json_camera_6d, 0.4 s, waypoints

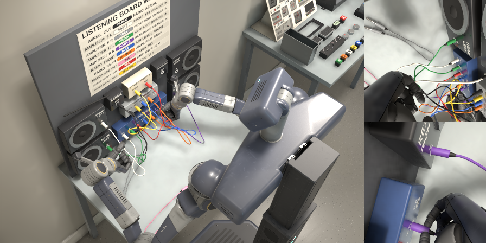R -110 -29 1892, -84 43 35, 43 12 89, 0, tips 18 37 105, 18 59 108, 7 45 63, -10 42 56, -22 42 51. L -215 98 1549, 46 -66 59, 9 -63 -77, 12, tips 18 -28 106, 18 -67 108, 7 -44 74, -10 -40 66, -21 -39 59. Base. Camera 1571, 2 -62 -79
{"right": {"position": [-0.110, -0.029, 1.892], "rotation": [-0.338, -0.896, 0.288, 0.433, 0.124, 0.893], "gripper": 0.000, "thumb": [0.018, 0.037, 0.105], "index": [0.018, 0.059, 0.108], "middle": [0.007, 0.045, 0.063], "ring": [-0.010, 0.042, 0.056], "little": [-0.022, 0.042, 0.051]}, "left": {"position": [-0.215, 0.098, 1.549], "rotation": [-0.883, -0.408, 0.231, 0.090, -0.631, -0.770], "gripper": 0.012, "thumb": [0.018, -0.028, 0.106], "index": [0.018, -0.067, 0.108], "middle": [0.007, -0.044, 0.074], "ring": [-0.010, -0.040, 0.066], "little": [-0.021, -0.039, 0.059]}, "base": [0.000, 0.000, 0.000]}

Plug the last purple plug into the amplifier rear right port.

{"right": {"position": [-0.110, -0.029, 1.890], "rotation": [-0.340, -0.896, 0.287, 0.431, 0.122, 0.894], "gripper": 0.000, "thumb": [0.019, 0.042, 0.102], "index": [0.020, 0.052, 0.103], "middle": [0.007, 0.044, 0.067], "ring": [-0.010, 0.042, 0.059], "little": [-0.021, 0.040, 0.053]}, "left": {"position": [-0.188, 0.112, 1.556], "rotation": [-0.809, -0.557, 0.190, 0.226, -0.592, -0.774], "gripper": 0.012, "thumb": [0.018, -0.028, 0.106], "index": [0.018, -0.067, 0.107], "middle": [0.007, -0.044, 0.074], "ring": [-0.010, -0.040, 0.066], "little": [-0.021, -0.039, 0.059]}, "base": [0.000, 0.000, 0.000]}
